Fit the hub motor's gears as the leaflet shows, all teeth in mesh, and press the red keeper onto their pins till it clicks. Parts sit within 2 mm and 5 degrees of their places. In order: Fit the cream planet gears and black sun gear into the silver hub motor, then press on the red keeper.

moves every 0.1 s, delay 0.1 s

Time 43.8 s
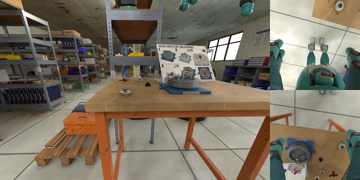C515 R545469310500600500403500477126t500425646i512574647m488574647e612444299 L468459308500600500597500523126t500575645i512426647m488426647e408420267

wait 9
Lt500499500i500501500m500501500
L502500503t500491500i500509500m500509500
L504500506500501500500t500488500i500512500m500512500
L507507511t500489500i500511500m500511500
L510516516500502501500t500492500i500511500m500511500
L512526521500503501500t500494500i500511500m500511500
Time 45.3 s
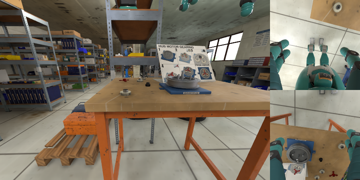C515 R545469310500600500403500477126t500425646i512574647m488574647e612444299 L470461311500600500598500522106t500562646i512439647m488439647e411421269

L515532524500503501500t500494500i500511500m500511500
L517536527500503501500t500494500i500511500m500511500
L518538528500504501500t500493500i500511496m500511496
L518540528500504500500t500492499i500511491m500511491
L518540528501504500500t500492500i500513485m500513485
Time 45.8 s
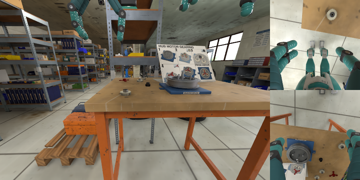C515 R545469310500600500403500477126t500425646i512574647m488574647e612444299 L479480326498600499599503515078t500552646i512457645m488457645e421430280

L518541528501504501500t500491496i500511488m500511488e527520516
L518541527501504501500t500491493i500511493m500511493
L517542526501504501500t500491489i500510497m500510497
L514543523501504501500t500488487i500506499m500506499
L511541518501504501500t500490491i500504500m500504500
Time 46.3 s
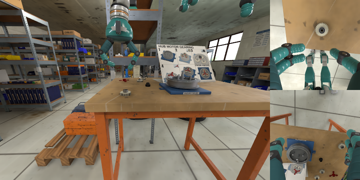C515 R545469310500600500403500477126t500425646i512574647m488574647e612444299 L488504341496600499600504508045t500537637i512475631m488475631e436443289

L508538512t500492495i500502500m500502500
L504531507501502500500t500494499
L502525504501502500500t500495500
L501517501500502500500t500496500
L500511500
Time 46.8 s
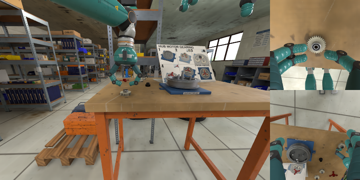C515 R545469310500600500403500477126t500425646i512574647m488574647e612444299 L491522346495600500600505503030t500525630i512478631m488478631e443455292

L500506500
L500502500
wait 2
L500501500
L500502500
L500504501
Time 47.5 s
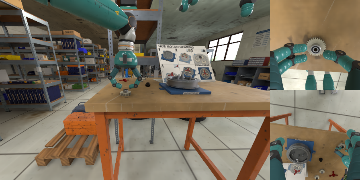C515 R545469310500600500403500477126t500425646i512574647m488574647e612444299 L491524346495600500600505502029t500524629i512478631m488478631e443456292

L500504501
L500504500
L501504500
L501504500
L500504500
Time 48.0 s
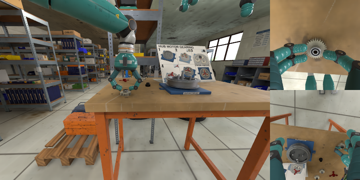C515 R545469310500600500403500477126t500425646i512574647m488574647e612444298 L491526346495600500600505502029t500524629i512478631m488478631e444458292

L500504500
L500504500
L500503500
hold
L500500500
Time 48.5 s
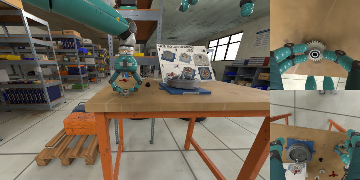C515 R545469310500600500403500477126t500425646i512574647m488574647e612444299 L491528346495600500600505502028t500523629i512478631m488478631e444459292

hold
Lt500500501
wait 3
Lt500496500i500505500m500505500
hold
Lt500496500i500505500m500505500
Lt500497500i500505500m500505500
Li500505500m500505500
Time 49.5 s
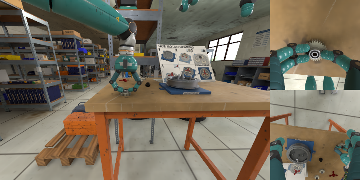C515 R545469310500600500403500477126t500425646i512574647m488574647e612444299 L492528346495600500600505502019t500519629i512483631m488483631e444459292

Lt500497500i500505500m500505500
Lt500502500i500505500m500500499
Lt500500499i500501499m500502499
Lt500496498i500503498m500504498
Lt500493497m500506498
Li500503498m500505498
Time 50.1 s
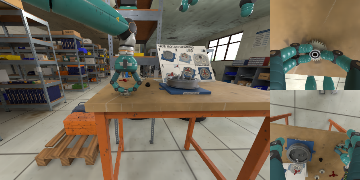C515 R545469310500600500403500477126t500425646i512574647m488574647e612444299 L491528346495600500600505502015t500518629i512487631m488486631e444459292

Lt500493497i500505498m500506498
hold
hold
L500497499m500506497
L500493499
L500486499500501500500
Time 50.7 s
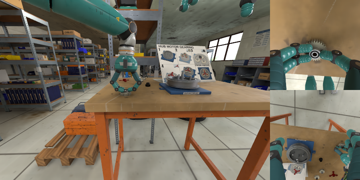C515 R545469310500600500403500477126t500425646i512574647m488574647e612444299 L491527346495600500600505502013t500517629i512487631m488486631e444458292

L499481498500502501500
L497476494500504501500
L495473488500505500500
L492469480500505500500
L488469472500506501500
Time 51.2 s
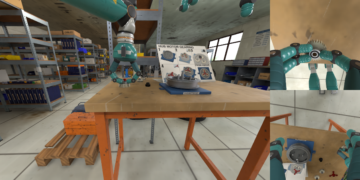C515 R545469310500600500403500477126t500425646i512574647m488574647e612444298 L490516343494600500600506497013t500517629i512487631m488486631e440451291

L486471465500507501500i500506497m500507497
L484473459499508501500i500506496m500507496
L484477458499508501500t500492496i500507496m500508496
L484479458499507501500
L485483462499506501500
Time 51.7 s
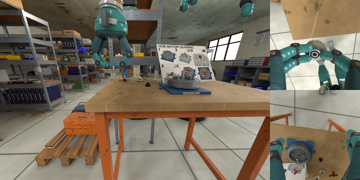C515 R545469310500600500403500477126t500425646i512574647m488574647e612444298 L483501323493600502598508483013t500517629i512487631m488486631e423440284

L487486467499506501500e478486485
L490490472499505501500
L492495478499503501500
L494500486499502500500t500493496
L497503493t500494498i500505497m500506497
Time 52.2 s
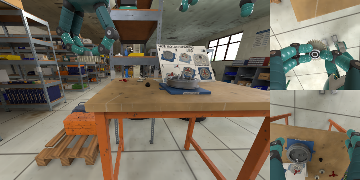C515 R545469310500600500403500477126t500425646i512574647m488574647e612444299 L476494306491600503596509473013t500517629i512487631m488486631e412434277

L499503497500501500500
hold
Lt500494497
hold
B501500499
B505499493
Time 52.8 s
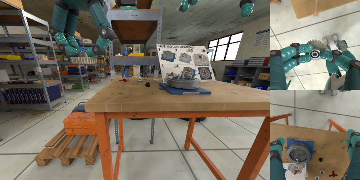C515 R545469310500600500403500477126t500425646i512574647m488574647e612444299 L476495304491600503596509472013t500517629i512487631m488486631e410434277

B513496481
B523493467
B533491454
B540489445
B546487437
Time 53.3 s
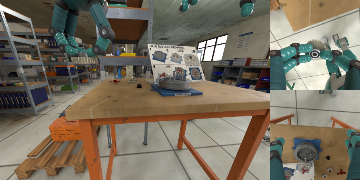C516 R546471309500600500402500480126t500425646i512574647m488574647e612446296 L476497305492600503595509469013t500517629i512487631m488486631e410436281

B549485431
B550484428
B551484427
B550484429
B546485434
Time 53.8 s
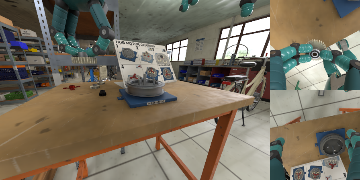C516 R545474308500600500402500481126t500425646i512574647m488574647e611448294 L475499305492600503594509468013t500517629i512487631m488486631e409438281

B541487441
B534490451
B526493462
B517496476
B508498489
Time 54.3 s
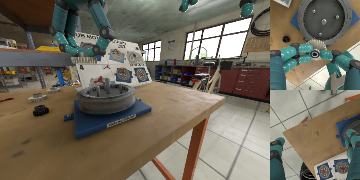C517 R546467308500600500402500479126t500425646i512574647m488574647e612441295 L476492304491600502595509470013t500517629i512487631m488486631e410431278

hold
hold
hold
hold
hold
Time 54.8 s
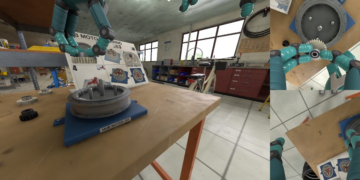C516 R549470305500600500402500478126t500425646i512574647m488574647e615445293 L479496300491600503595509471013t500517629i512487631m488486631e413435274

hold
hold
L500503500
L500506500500501500500
L500512500500502500500
L501516500500503500500
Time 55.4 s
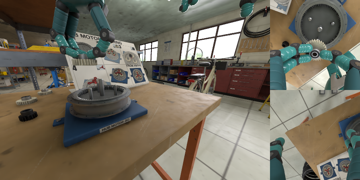C516 R549470305500600500402500478126t500425646i512574647m488574647e615445293 L479497300491600503595509470013t500517629i512487631m488486631e413436274

L501519500500503500500
L501519500500503500500
L501515500
L501508500
L500504500
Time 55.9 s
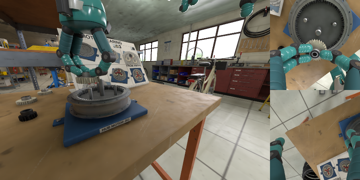C516 R545472308500600500402500478126t500425646i512574647m488574647e612446296 L476508303491600503593509466013t500517629i512487631m488486631e410442279

hold
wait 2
L500500501
L500502501500501500500
L500504500
L500505500
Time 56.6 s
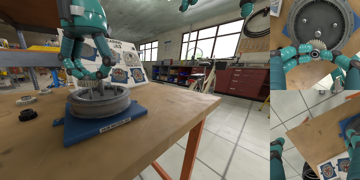C516 R545472308500600500402500478126t500425646i512574647m488574647e612446296 L476509303492600503593509465013t500517629i512487631m488486631e410443279

L500505500
L500505500
L500505500
L500505500
L500504500
